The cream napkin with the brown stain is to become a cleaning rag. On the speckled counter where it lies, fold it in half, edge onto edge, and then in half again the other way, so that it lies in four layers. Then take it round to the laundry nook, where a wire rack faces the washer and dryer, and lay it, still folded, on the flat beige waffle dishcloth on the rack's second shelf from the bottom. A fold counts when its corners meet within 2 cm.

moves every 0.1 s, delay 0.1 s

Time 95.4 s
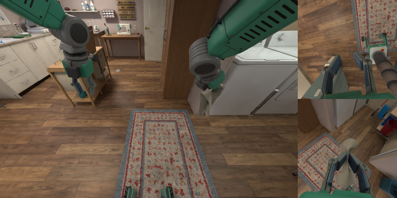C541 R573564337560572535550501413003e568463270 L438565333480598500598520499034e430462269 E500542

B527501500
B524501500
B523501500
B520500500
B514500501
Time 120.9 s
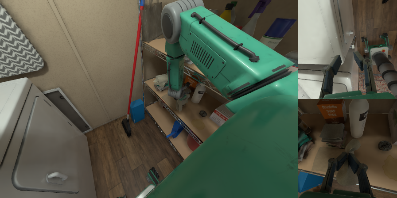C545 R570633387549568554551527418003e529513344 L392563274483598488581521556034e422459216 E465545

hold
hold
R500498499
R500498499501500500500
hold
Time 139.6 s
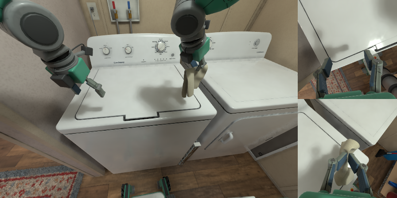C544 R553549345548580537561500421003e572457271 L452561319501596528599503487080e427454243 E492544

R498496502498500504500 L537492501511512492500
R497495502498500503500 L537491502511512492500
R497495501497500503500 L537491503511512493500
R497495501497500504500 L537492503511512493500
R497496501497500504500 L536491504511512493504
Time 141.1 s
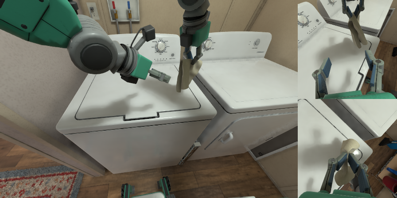C544 R547544349530593523561500421003e584461278 L512546328561556556569497427084e441457249 E492544

R498496500 L520491503506506496500
hold
R498498498
hold
hold
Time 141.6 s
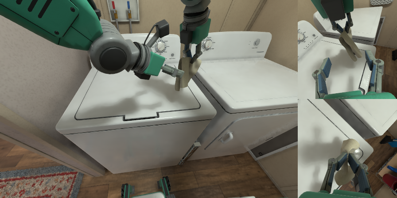C544 R547543350527594521561500421003e584462278 L521543330569547554562500421084e443459253 E492544

hold
R498498499 L498499499
L497499499
L497499499
R498499498
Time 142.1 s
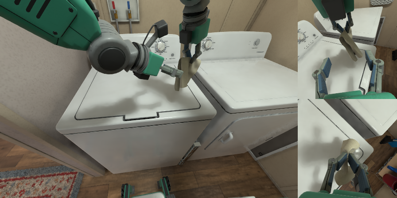C544 R546543350527594521561500421003e584462278 L521543330569547554562500421084e443459253 E492544

hold
hold
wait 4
R499498499 L502503499498499493500
L506507500496497486500
L507509502496495484500
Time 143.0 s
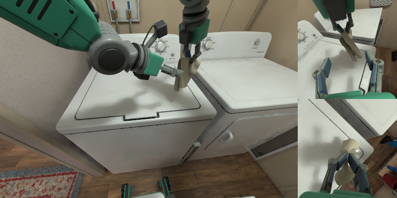C544 R546543350527594521561500421003e584462279 L521544330571545554562497422084e443460255 E492544

L507509502497495485500
L507507501497496487500
L507506501497497488500
L507506501497497490500
L507505501498497492500e500513518
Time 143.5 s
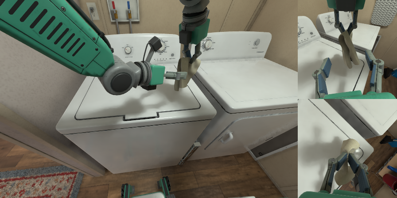C544 R546543350527594521561500421003e584462278 L526549332576530557564475428084e446466264 E492544

L508504502499498494500e498513517
L508504502e499512515
L508503502500500499500
L509502503500500499500
L509502505
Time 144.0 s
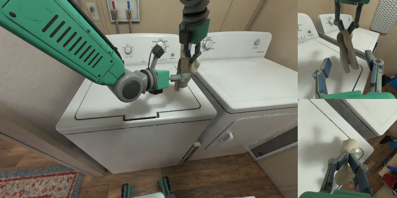C544 R546543349527594521561500421003e584462278 L530552333577524559564467430084e447471271 E492544

L508502506
L508501507e503508508
L508500506e500509509
L504499503e498506507
Le498503504
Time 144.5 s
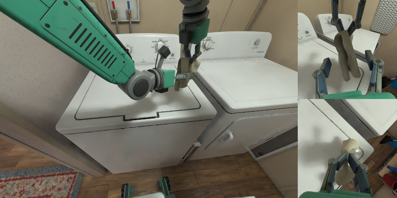C544 R546543349527594521561500421003e584462278 L536553337577524559563467430084e449475274 E492544

hold
L499498498500500500468
hold
hold
hold
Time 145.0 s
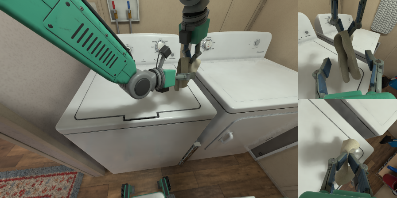C544 R546543349527594521561500421003e584462278 L536554338577524559563467430080e449475275 E492544

hold
hold
L499499499500500500473
hold
hold
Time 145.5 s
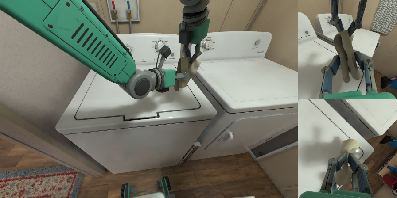C544 R546543349527594521561500421003e584462278 L536554338577524559564467430027e449475275 E492544

hold
hold
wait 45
L499498499500500500490
L499498499500500500490
L499498499500500500490
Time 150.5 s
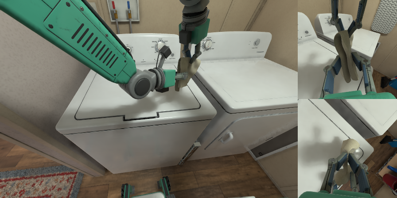C544 R546543349527594521561500421003e584462278 L536554338577524559564467430025e449475275 E492544

L499498498500500500490
L499498498501500500492
L499498498501500500494
hold
L499499499500500500495
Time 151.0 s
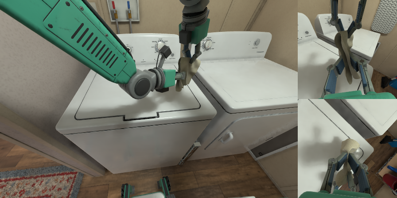C544 R546543349527594521561500421003e584462278 L536553338577524559564467430004e449475275 E492544

hold
hold
hold
hold
hold
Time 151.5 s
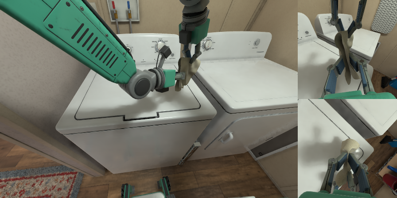C544 R546543349527594521561500421003e584462278 L536554338577524559564467430003e449475275 E492544

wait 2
L500498499500500499540
L500498499500500499540
L499498499500500500540
L499498498500500500540
L499498498500500500540
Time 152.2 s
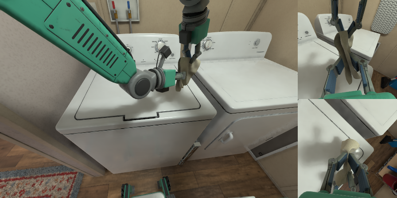C544 R546543349527594521561500421003e584462278 L536553338577524559563467430015e449475275 E492544

L499499498500500500540
L499499499500500500531
hold
L499498499
hold
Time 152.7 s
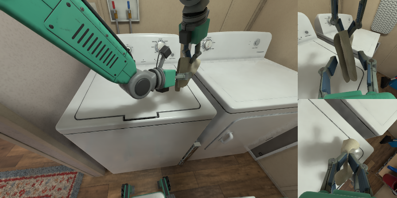C544 R546543349527594521561500421003e584462278 L536554338577524559563467430066e449475275 E492544

hold
hold
hold
hold
L499498498499499499500
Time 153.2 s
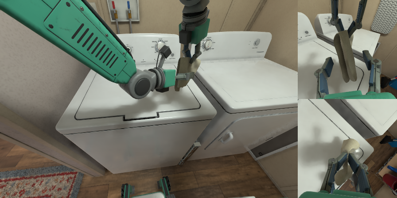C544 R546543349527594521561500421003e584462278 L536554338577524559563467430075e449475275 E492544

L499498498494498495500
L499498499490497492500
L499497499488496490500
L499497499487496490500
L499497498487496490500
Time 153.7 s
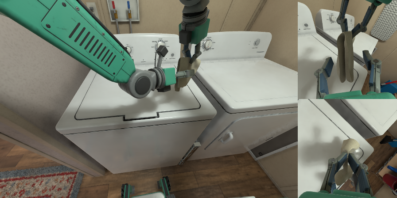C544 R546543349527594521561500421003e584462278 L536553338577524559562449440075e445477277 E492544

L499497498488497491500
L499498498493498495500
L499499499498499498500
hold
L500498499
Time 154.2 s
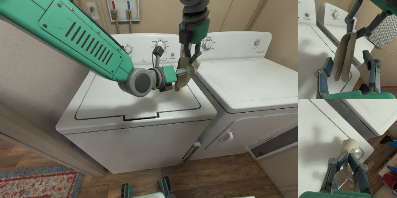C544 R546543349527594521561500421003e584462278 L536553338577524559558435451075e440479281 E492544

hold
hold
hold
hold
hold
hold
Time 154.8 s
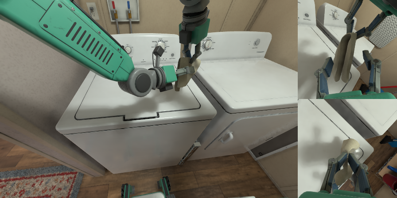C544 R546543349527594521561500421003e584462278 L536553338577524559558435451075e440479281 E492544

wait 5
L498499499496499497500
L498499500492498494500
L497500500490497492500
L497499500491497492500
L498499499495498496500
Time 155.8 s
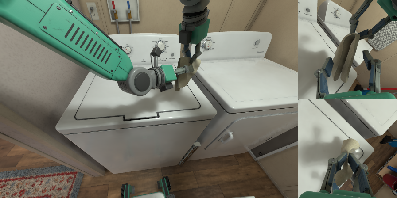C544 R546543349527594521561500421003e584462278 L536553338577524559554426459075e437482283 E492544

hold
hold
L499498499500500499477
hold
hold
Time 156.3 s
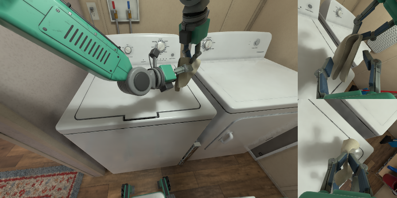C544 R546543349527594521561500421003e584462278 L535553338577524559552422464075e435483284 E492544

hold
hold
hold
L499499499500500500490
L499499499500500500490
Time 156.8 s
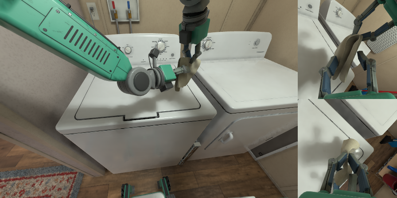C544 R546543349527594521561500421003e584462278 L535553338577524559552422464052e435483284 E492544

L499498498500500500490
L499498498500500500490
L500498499500500500490
hold
L499498499500500500493
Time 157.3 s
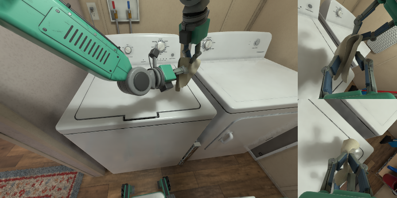C544 R546543349527594521561500421003e584462278 L535553338577524559552422464032e435483284 E492544

hold
hold
L499499498500500500504
L499499498500500500509
hold
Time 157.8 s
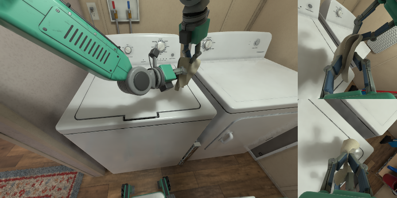C544 R546543349527594521561500421003e584462278 L535553338577524559552422464025e435483284 E492544

hold
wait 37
L499498499501500500490
L499498499501500500490
L499498499500500500490
L499498498500500500491
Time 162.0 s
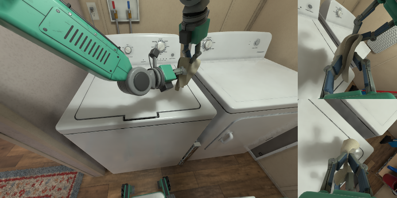C544 R546543349527594521561500421003e584462278 L535553338577524559552423464018e435483284 E492544

L499498498500500500492
hold
L499499499500500500495
hold
L499499499
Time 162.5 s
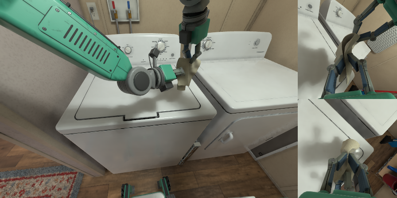C544 R546543349527594521561500421003e584462278 L535553338577524559552423464004e435482284 E492544

hold
hold
hold
hold
hold
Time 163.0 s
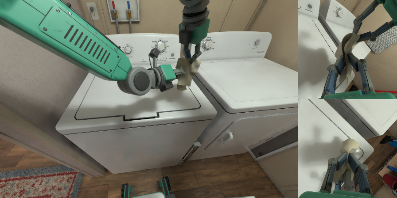C544 R546543349527594521561500421003e584462278 L535553338577524559552423464003e435483284 E492544

hold
hold
hold
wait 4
L499498498506502504500
L499498498512504509500
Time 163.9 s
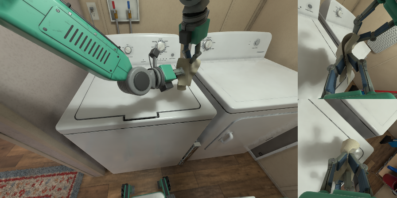C544 R546543349527594521561500421003e584462278 L535553338577524559552423463003e435483284 E492544

L499499499515505512500
R500498498500500500540 L500499499515505512500
R499498499500500500540 L499498499515504511500
R499498499500500500540 L499498498514504510500
R499498498500500500540 L499499498509503507500
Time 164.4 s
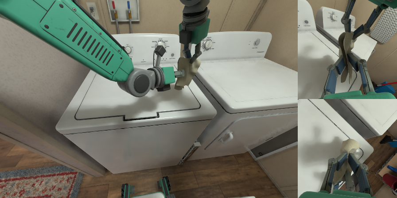C544 R546543349527594521561500421003e584462278 L535553338577524559562449440003e442478279 E492544

R499498498500499500540
R497493498500499500540 L499498499
R496488497500500500540 L498498499500500501500
R497485497500500500540 L495496496499500507500
R499484498500500500540 L492495494497501514500
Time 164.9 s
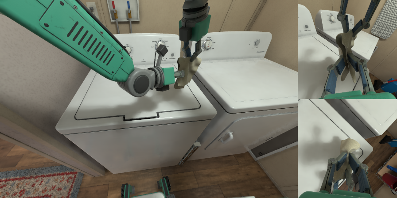C544 R545540349527594521561500421010e584461277 L535553338577526559563456437003e444477277 E492544

R500485499500500500528 L490493494497501517500
R501487500 L489493494497500517500
R501488501 L489494494496499516500
R501489501 L490494494496499515500
R501490500 L490495494495498514500
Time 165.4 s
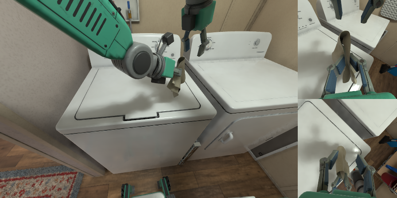C544 R546534350527594521561500421048e585460276 L530551336566551556574472439003e447466264 E492544

R502492500 L489495495495498513500
R502494501 L489495495495497513500
R502496502 L489496495495496512500
R503497501 L490497494494495510500
R504499501 L490498494494494509500
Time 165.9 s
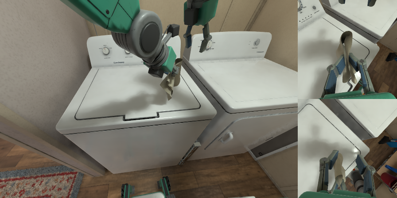C544 R548531351527594521561500421048e586460276 L525549333548570553582485445003e452461254 E492544

R504500502501499499500 L490498495493492509500
R505501503501498499500 L489498495492490509500
R506502503501497499500 L489498495491489509500e514502494
R507503503501496499500 L490498495491488508500e510503499
R508503504501496498500 L489498496491486507500e509504502
